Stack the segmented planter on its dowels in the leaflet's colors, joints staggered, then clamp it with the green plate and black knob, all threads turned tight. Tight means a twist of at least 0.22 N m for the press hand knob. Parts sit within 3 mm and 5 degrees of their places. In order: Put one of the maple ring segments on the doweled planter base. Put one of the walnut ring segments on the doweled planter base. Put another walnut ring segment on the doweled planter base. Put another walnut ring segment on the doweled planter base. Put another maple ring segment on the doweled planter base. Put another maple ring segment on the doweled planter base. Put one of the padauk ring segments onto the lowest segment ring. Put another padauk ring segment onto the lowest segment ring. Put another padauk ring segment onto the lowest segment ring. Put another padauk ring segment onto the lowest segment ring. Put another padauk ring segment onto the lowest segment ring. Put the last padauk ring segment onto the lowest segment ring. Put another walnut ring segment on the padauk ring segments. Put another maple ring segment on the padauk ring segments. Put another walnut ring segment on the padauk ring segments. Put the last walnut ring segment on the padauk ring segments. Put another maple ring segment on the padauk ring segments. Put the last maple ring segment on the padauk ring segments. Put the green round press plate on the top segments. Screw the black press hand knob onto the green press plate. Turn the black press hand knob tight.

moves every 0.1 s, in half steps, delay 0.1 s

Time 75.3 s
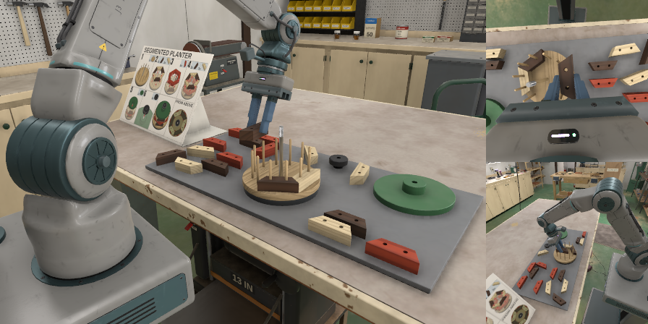C524 R500570453474592470424500565027e454473424

R500506500
R500504500
hold
R500502500
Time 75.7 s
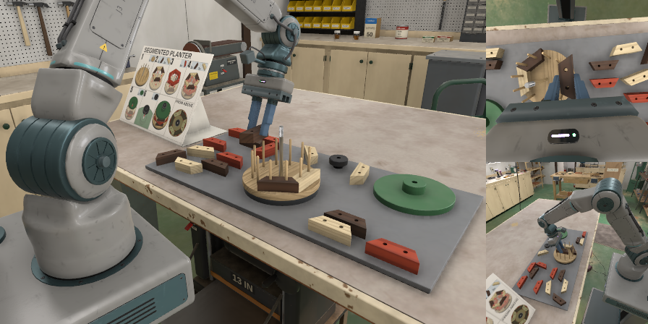C524 R500571453474592470424500565027e454474425

hold
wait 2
R502500502
R506500501
R506502501
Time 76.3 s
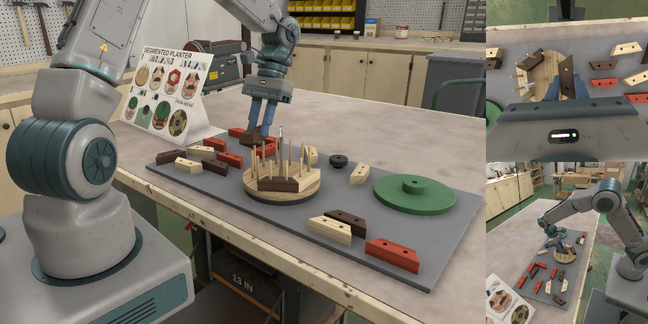C524 R500572453475592470424500565027e454474425

R504504501
R502508502
R502510500
R500516500
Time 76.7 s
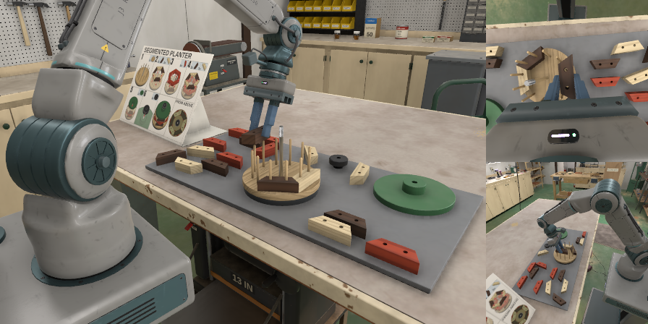C524 R501573454475592470424500565027e455475426

R500520500
R500530500
R500538500
R500550500
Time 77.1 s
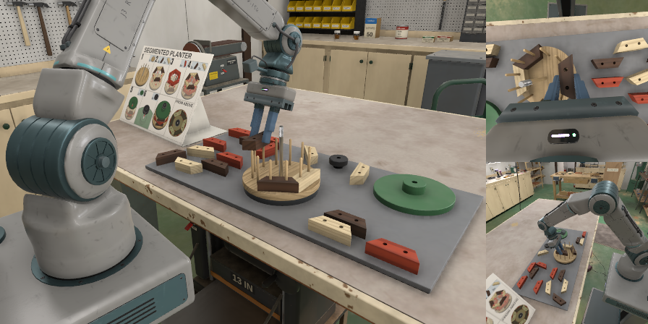C524 R502577454474592470424500565027e456476427

R500556500
R500552498
R500542498e504520520
R500526500
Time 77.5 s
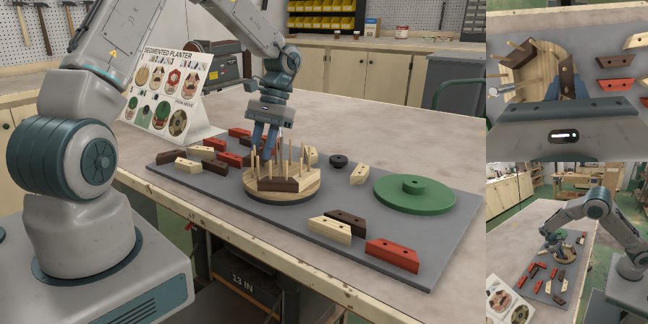C524 R502588454474592470424500565027e459481431

R500512500
R500504500
hold
hold
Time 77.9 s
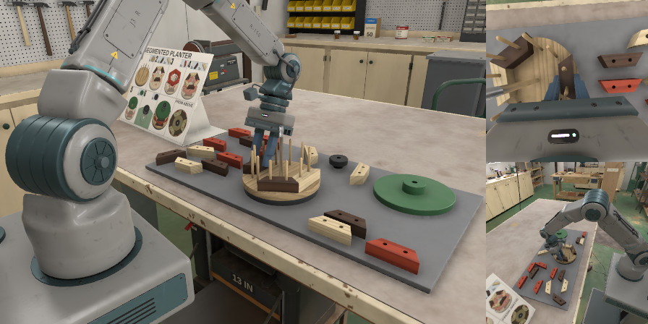C524 R502591454475592471424500565027e459482433

R500500500500500500500
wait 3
R500500500500500500511
hold
hold
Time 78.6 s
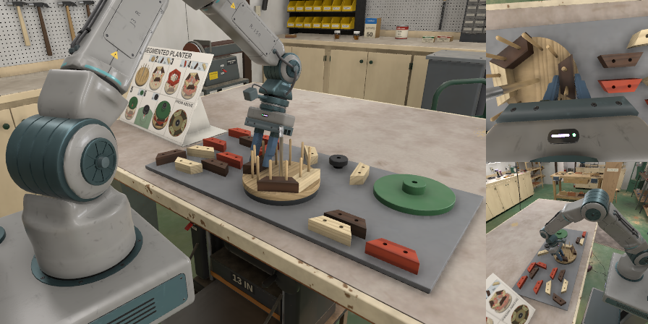C524 R502591454475592471424500565038e459482433

hold
R500492500
R500474500498500500500
R500448498
R502418500
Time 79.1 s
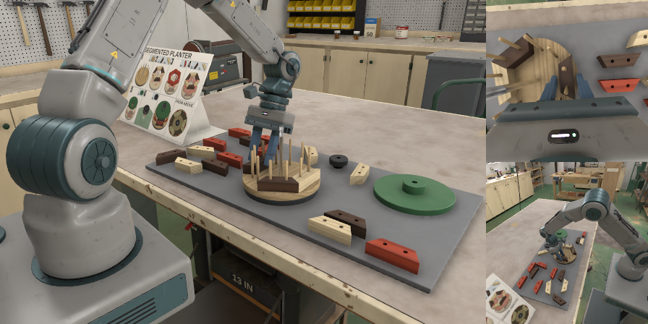C524 R501589454475592470424500565038e458481432

R496406501
R483426508500502500500
R463456518498506500500
R436482534498510500500
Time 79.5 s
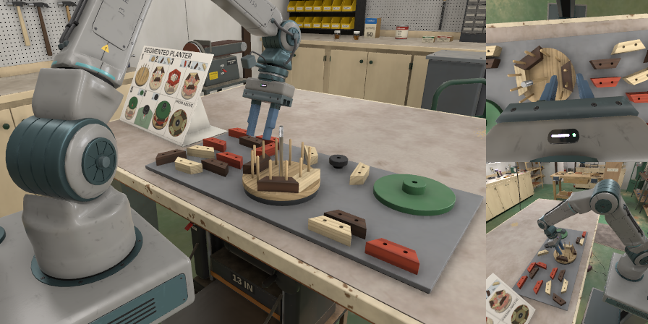C524 R500572454475592471424500565038e454474426

R412494547500512500500
R397500553500516500500e452494506
R389500556500518502500e451496508
R388502559498518502500
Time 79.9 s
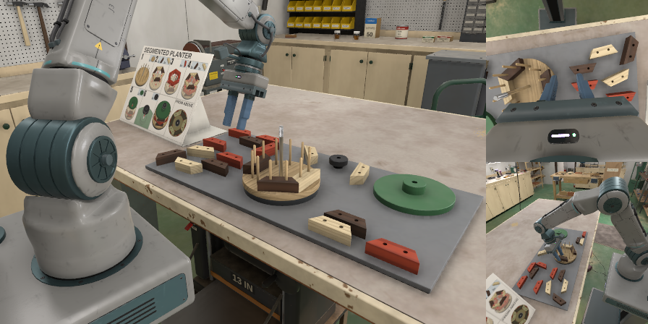C524 R484570463472592473430500572038e446472425

R388508559500516500504
R388522559500516500500
R389538556500518500506
R399552552500516500500
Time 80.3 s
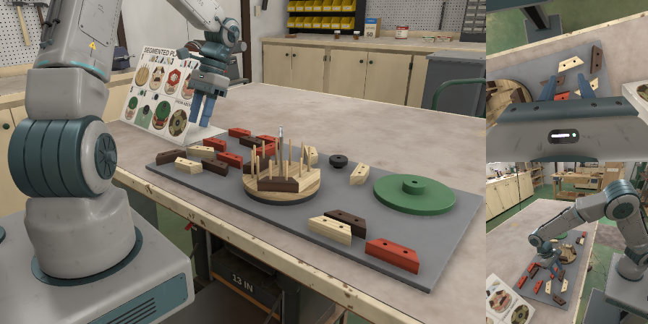C524 R460572476469592476440500580042e437472428

R415554545500514500500
R441542531500510502500
R465528518502506502500
R485516505
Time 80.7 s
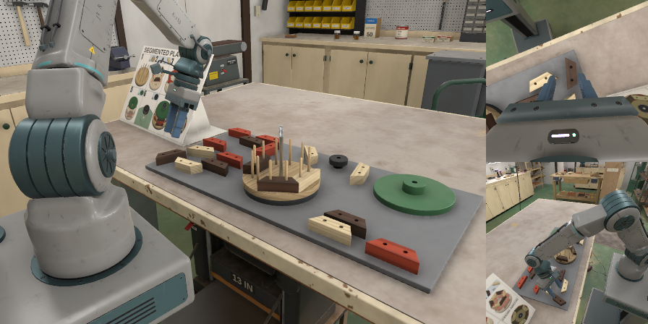C524 R442582486466592478448501585046e431477434

R496508501
R502502500500500500500
hold
hold
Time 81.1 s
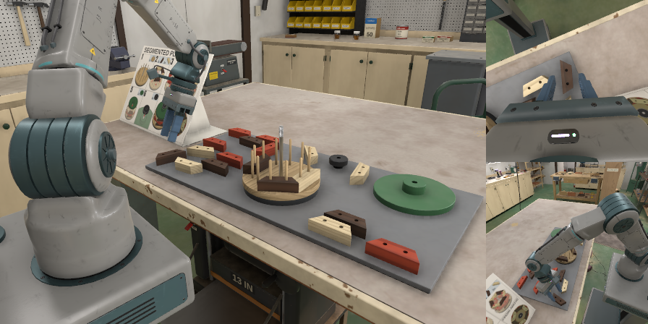C524 R440585487466592480449500586046e430478435

hold
R502514498500500500494e493506506
R501528496502500500491
R499542496
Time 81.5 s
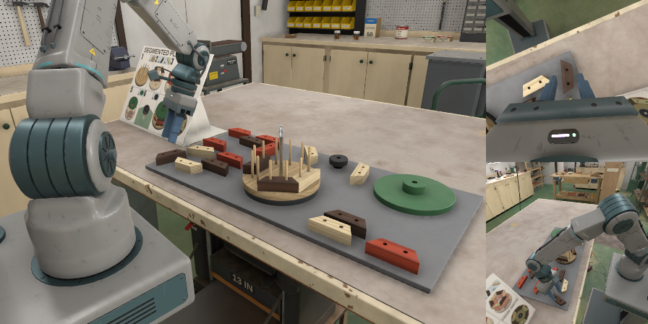C524 R440586486466592480449500586037e430479435

R499546496
R499546496
R500538500
R500524500
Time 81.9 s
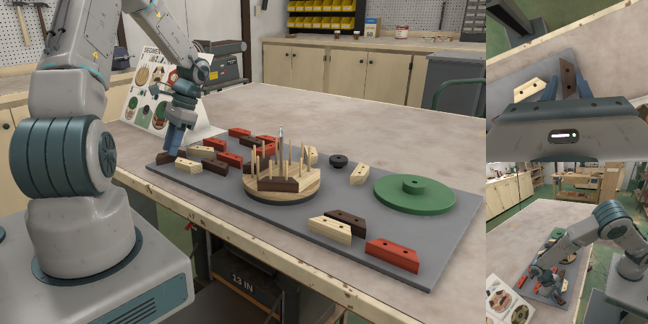C524 R440596486466592480449500586037e430482439

R500514500500500500481
hold
hold
hold
R500498500
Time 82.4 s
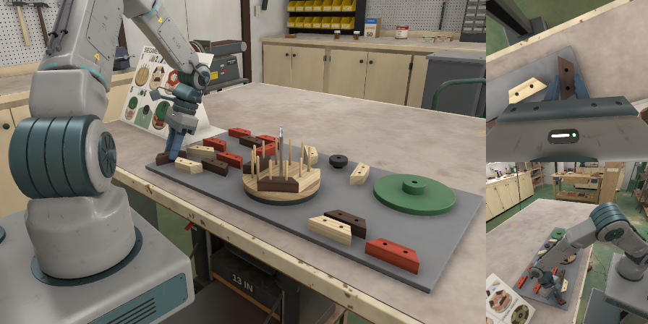C524 R440598486466592480449500586027e431484441

R500488500
R500470500
R503440497
R511414496500496500500
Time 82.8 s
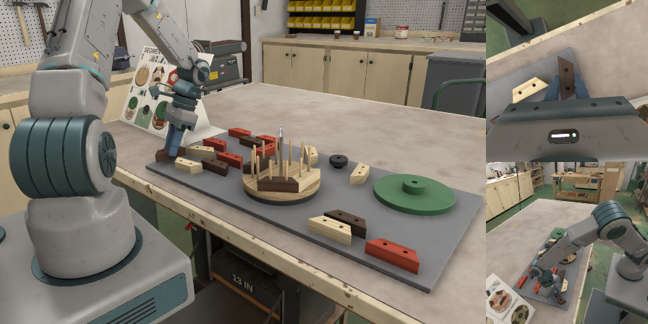C524 R440594486466592480449500586027e431483439

R534394487500484500500
R562386474500472500500e513460454
R592386464500460500500
R613396455498450500500
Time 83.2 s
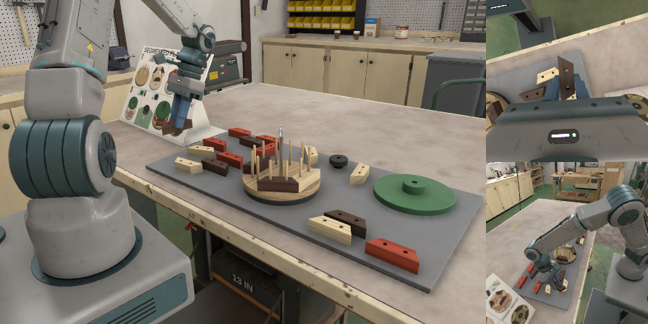C524 R449572482469592476437499578027e432474430

R626418451498446500500
R630444448498444500500
R628472446500442500500
R628492448500442500500
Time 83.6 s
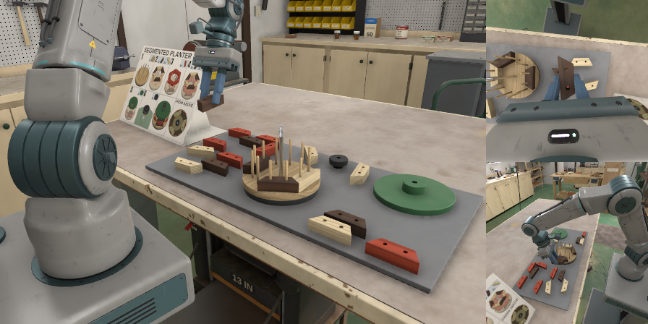C524 R475556471481592466412499548027e440470424

R630500448500442498500
R630502448500442498500e534504497
R628502448500444500500e534504495
R626506449500444500500
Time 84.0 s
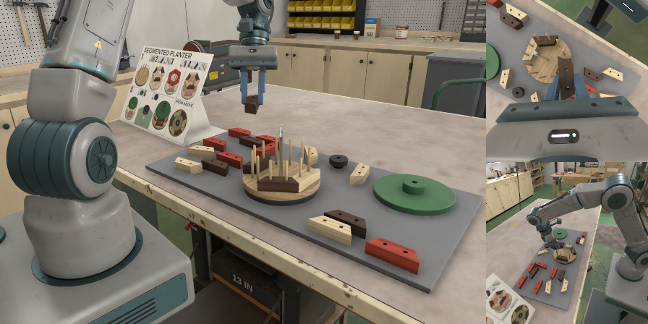C524 R501556460496592461400500509027e448470422

R621520452500446500500
R607536457500452498500
R577552469500464498500
R549560481500478500500
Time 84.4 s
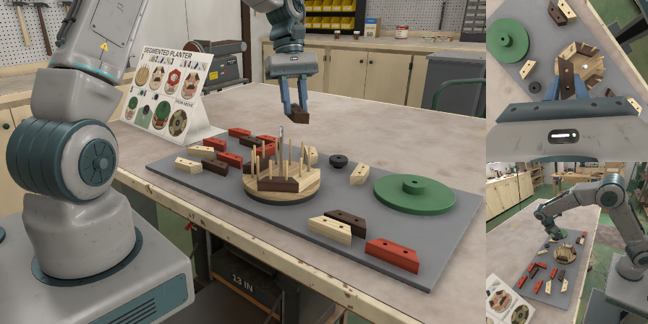C524 R525560450510592462404500474027e456471420

R523550491500488500500
R507534496
R500520500
R500514500
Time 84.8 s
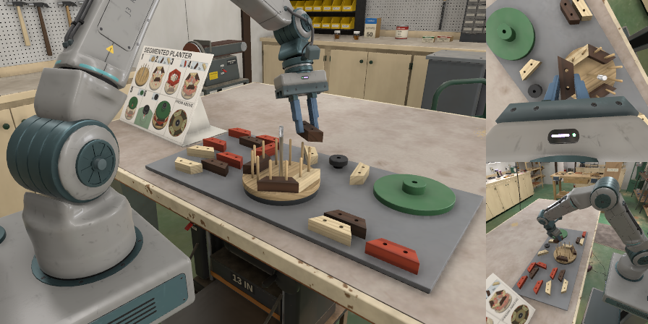C524 R529569448513592463406499466027e460474422

R500510500
R500506500
R498504500
R500504500
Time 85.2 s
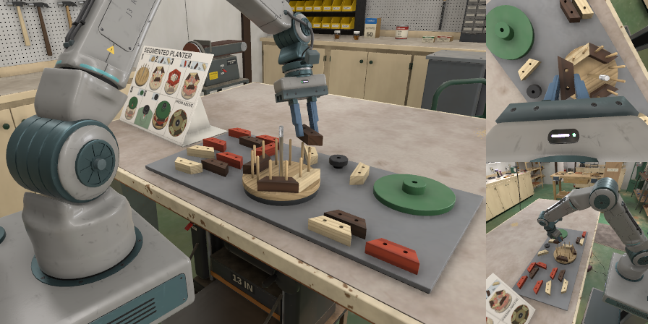C524 R529571448513592463406500466027e461475423

hold
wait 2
R498502500
R496504501502498500500
R496508501
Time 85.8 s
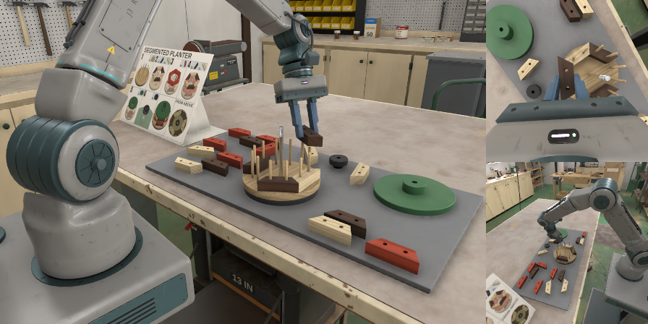C524 R529572448513592463406500466027e461475423

R498508500500498500500
R500514500
R500520500
R500530500
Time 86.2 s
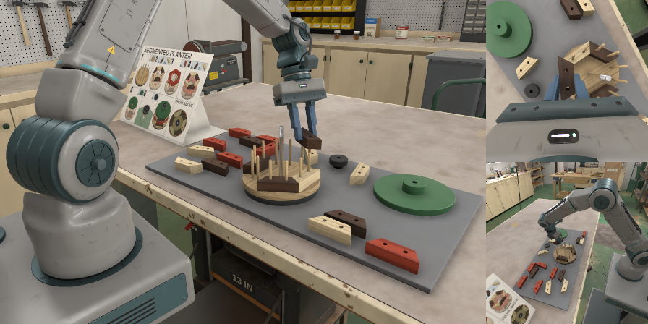C524 R529574448513592463406500465027e461475423

R500538500
R500550500
R500556500
R500552500
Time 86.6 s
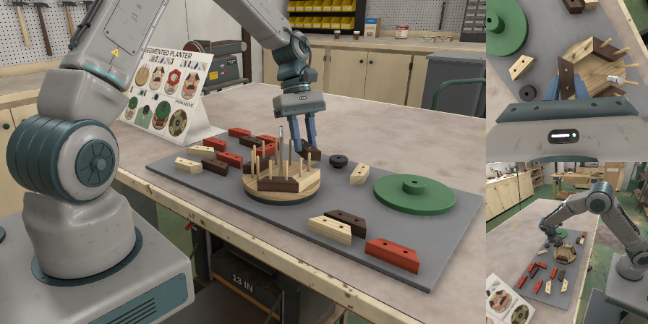C524 R529582448513592463406500465027e463478426

R500542500e504520520
R500526498
R500512500
R500504500
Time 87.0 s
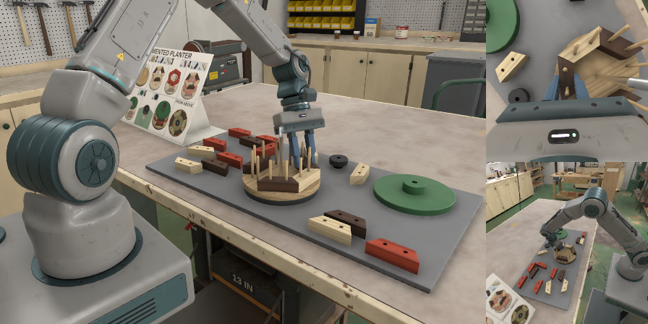C524 R529591448513592463406500465027e464482430

hold
hold
R500500500500500500500
hold
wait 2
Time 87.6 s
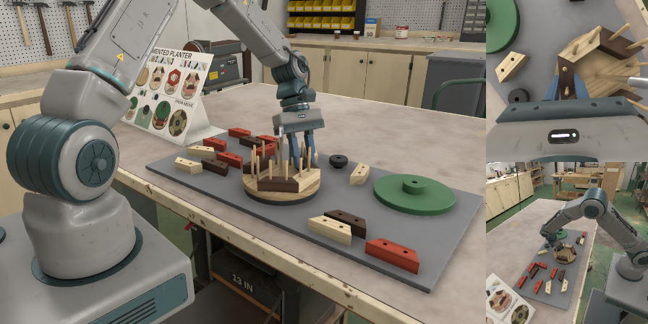C524 R529591448514592462406500465027e464483431

R500500500500500500511
hold
hold
hold
R502492500
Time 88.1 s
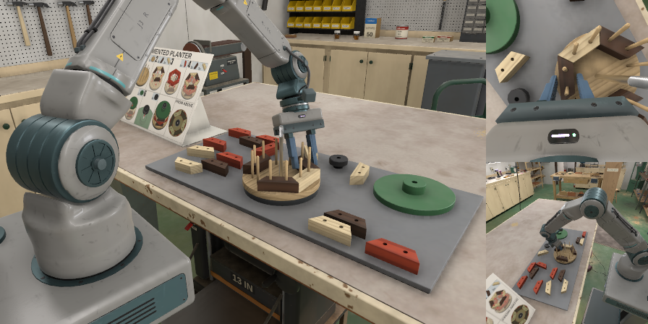C524 R529591448514592462406500465038e464483431

R502476500502500502500
R500450500
R500416498
R501406506500502500500
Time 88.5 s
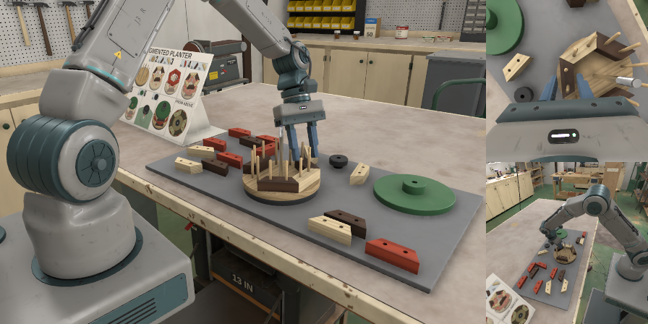C524 R529584448513592463406500465038e463480428

R505426522500508500500
R512466547500516500504
R523506581500528500500
R528536604498536500504
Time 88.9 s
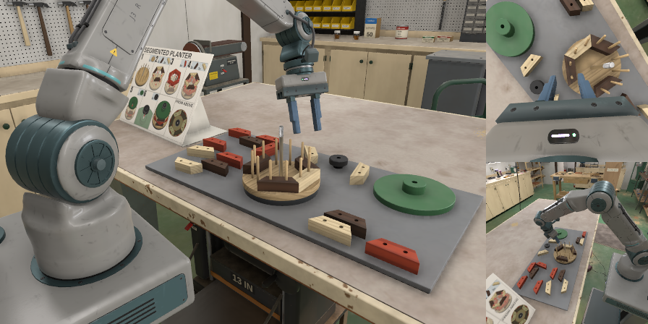C524 R531571455511592463404500473042e462477425

R533556616500540500500
R528558604500536500500
R520546575502526500500
R512532545502516500500
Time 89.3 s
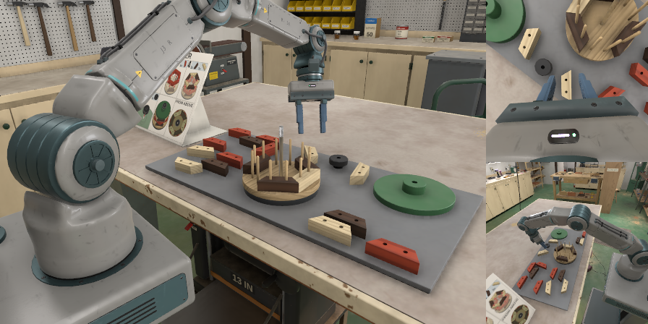C524 R537581477500592461400500499046e474501440

R504518518
R503510503
hold
hold
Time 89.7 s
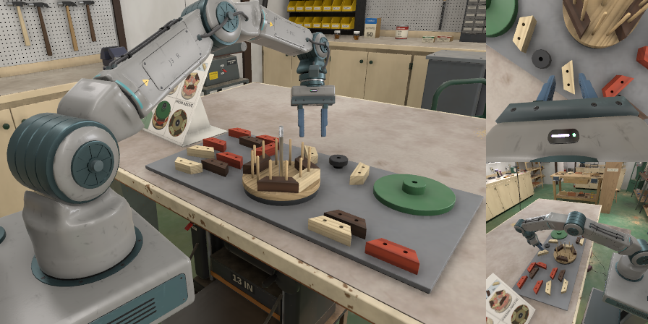C524 R538585481499592462400500504046e478510443

hold
R498514500
R498528500
R498542500498498500500
R498548500
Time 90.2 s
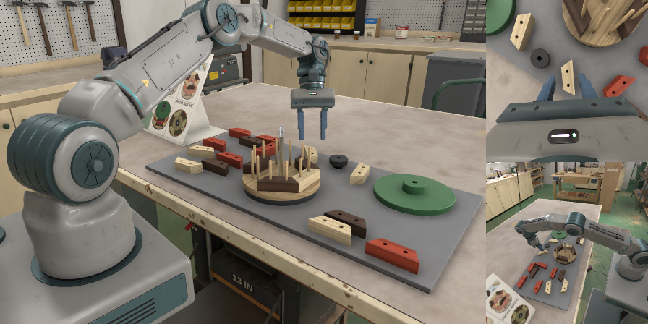C524 R538587481499592462400500504046e478511443

R498546500
R500538500
R500524500
R500512500500500500472
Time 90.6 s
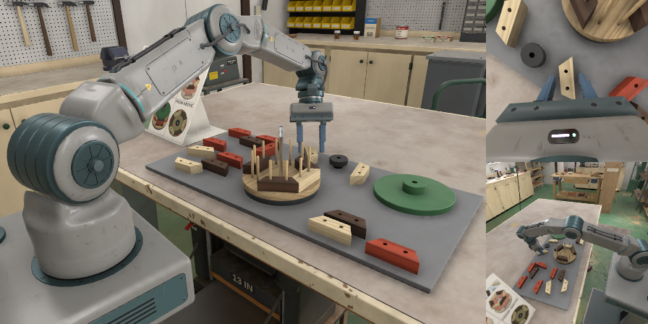C524 R538597481499592461400500503046e479516445

hold
R500502500
hold
R502500500
R502488500
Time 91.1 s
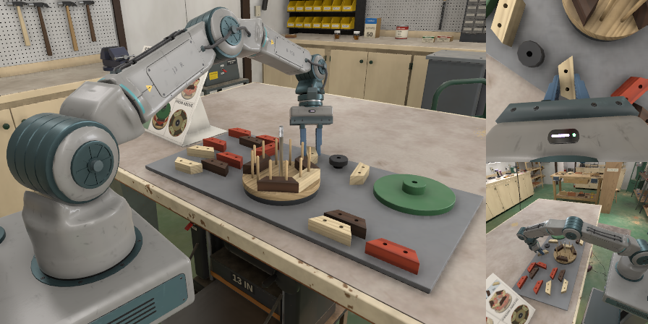C524 R538598481499592461400500503027e479517445

R500470498
R497440497
R492412491500498500500e481450488
R479392476500494500500e463418479
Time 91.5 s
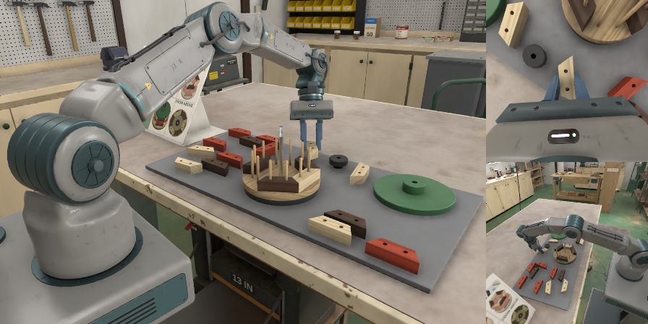C524 R538592481499592461400500503027e478513444

R462384457500490500500e448392466
R443384436500484500500e431372447
R432394420498480500500e421368429
R424416412498480500500e421380419
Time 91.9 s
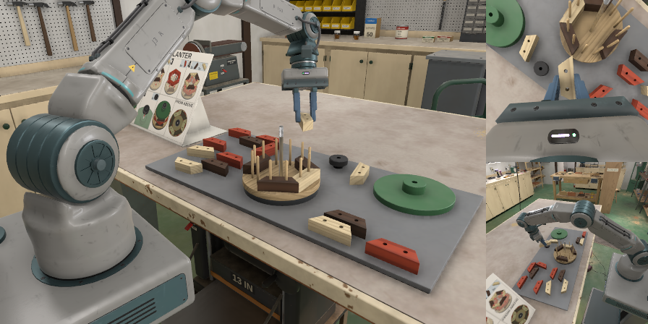C524 R530569473502592462400500496027e468492437

R421442408498480500500e426398413
R421472408498478502500e432416412
R424494410498478502500
R429516415498480500500
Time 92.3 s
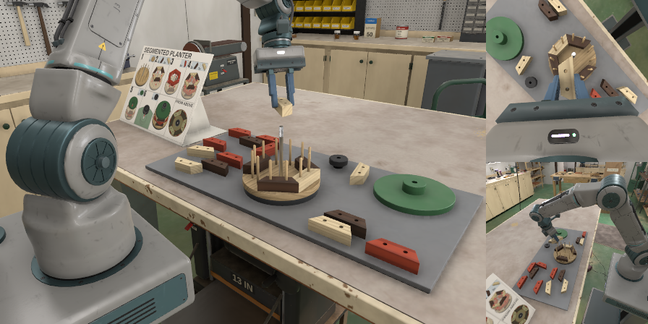C524 R514556454508592462402500480027e452469419

R435532424498482500500
R451548445500486500500
R471556467500492500500
R487548486
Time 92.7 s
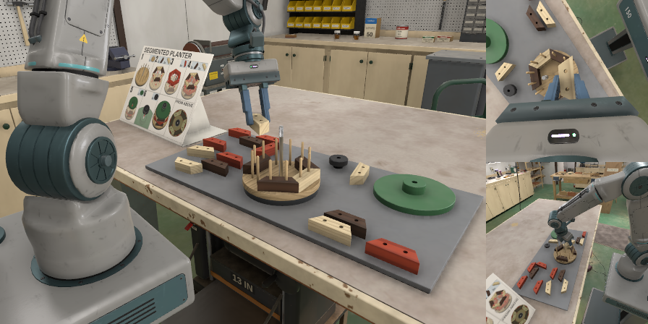C524 R500562439513592463405500468027e444460406

R497532495
R500518498
R500514500
R500510500
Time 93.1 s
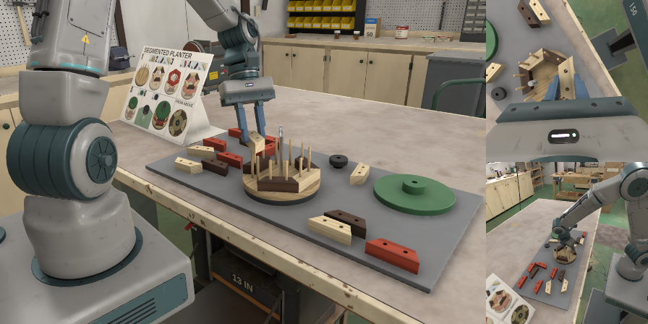C524 R499570437513592463406500467027e444462408

R500506500
R500502500
R500502500
hold
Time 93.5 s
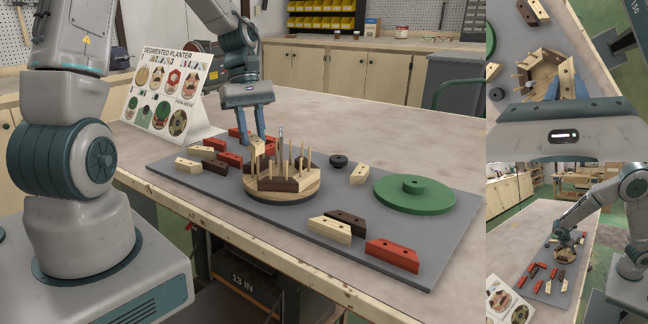C524 R499572437513592463406500467027e445462409

hold
R500500500
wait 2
R502502500500498500500
R502504498
R502506498
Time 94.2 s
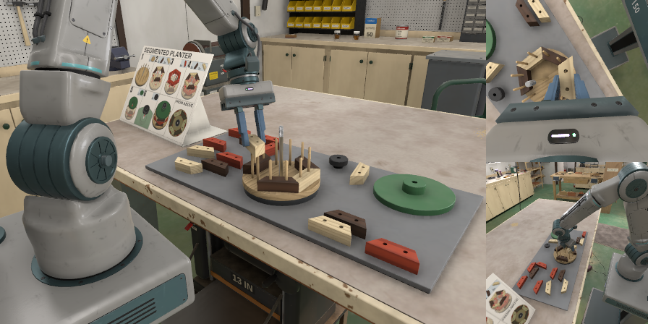C524 R499572437513592463406500466027e445462409

R500508500
R500514500
R500520500
R500530500
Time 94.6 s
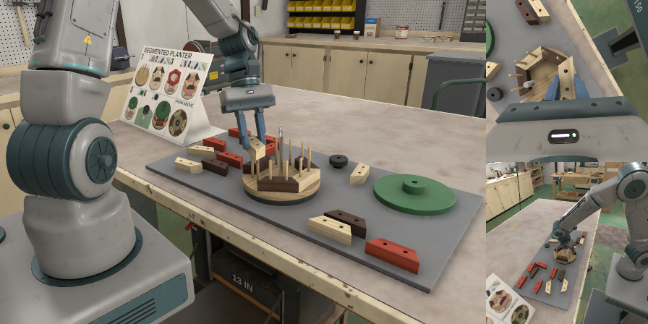C524 R499574437513592463406500466027e445463410

R500540500
R500550500
R500556500
R500552500
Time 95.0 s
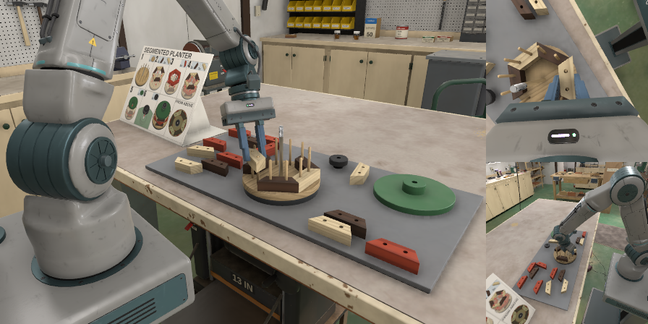C524 R499582437513592463406500466027e447466415

R500542498
R500526498
R500512500
R500504500
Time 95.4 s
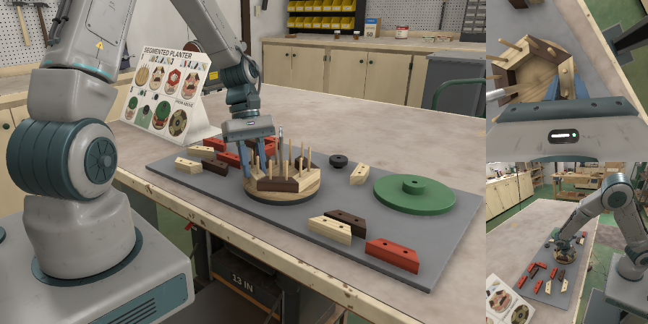C524 R499591437513592463406500466027e449470421

hold
hold
R500500500
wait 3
R500500500500500500511
hold
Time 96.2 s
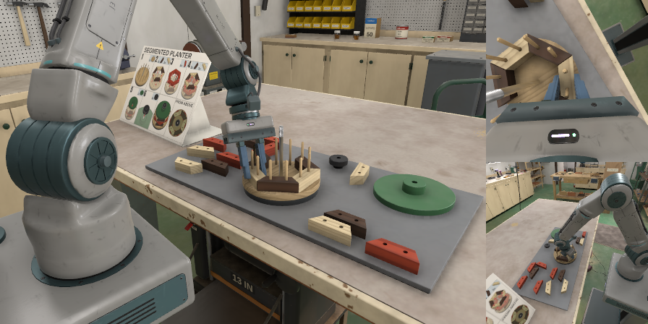C524 R499591437513592463406500466027e450470421

hold
hold
R500492500
R500474500
R500448500
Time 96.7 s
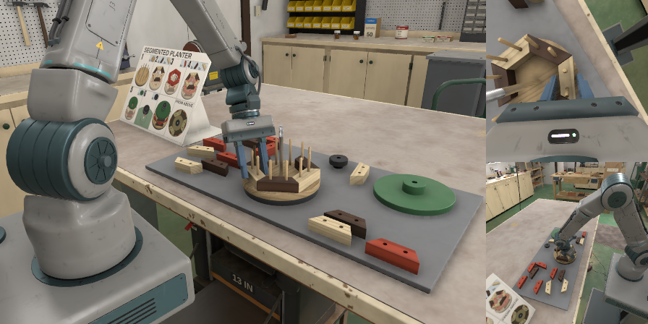C524 R499590437513592463406500466038e449469421

R500418500
R497406503500498500500
R486424509500494500500
R468452523500488500500
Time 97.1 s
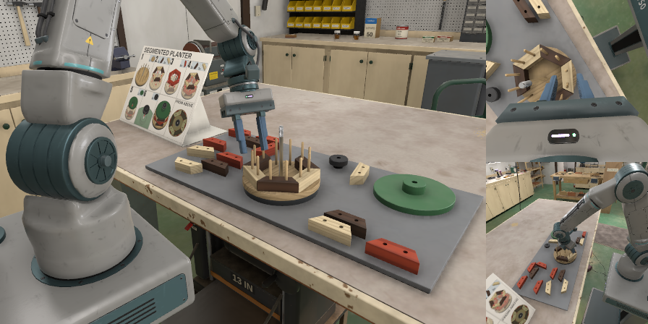C524 R498574438514592464406500465038e446463411

R443480541498478500500
R422494556500470500500
R407502565500466500500
R402508568500464500504
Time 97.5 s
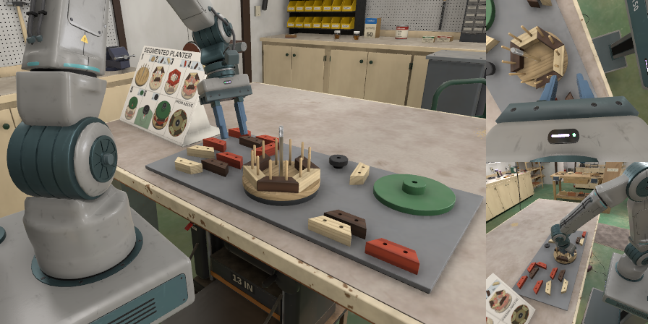C524 R485570447520592467414500449038e441461407

R399524571500462500500
R402538570500462502508
R409552564500466502500e462526551
R424556555500472500500
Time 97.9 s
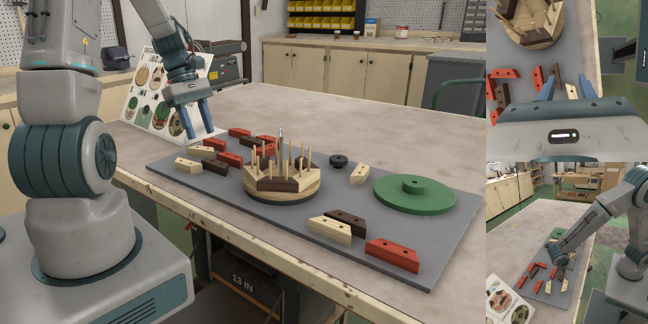C524 R465575462528592473431500428046e434463413

R445544538500480500500
R468528521500488502500
R490514508
R498508502
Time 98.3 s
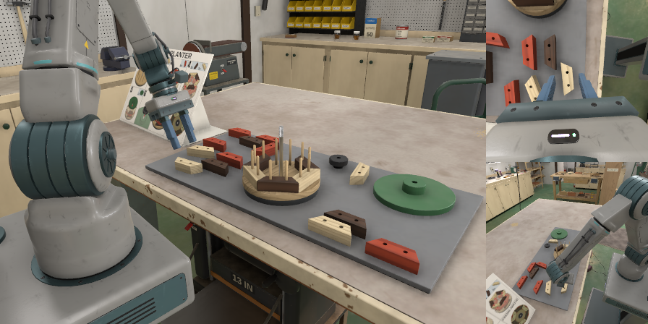C524 R455584470531592476440499420046e428468421

hold
hold
hold
hold
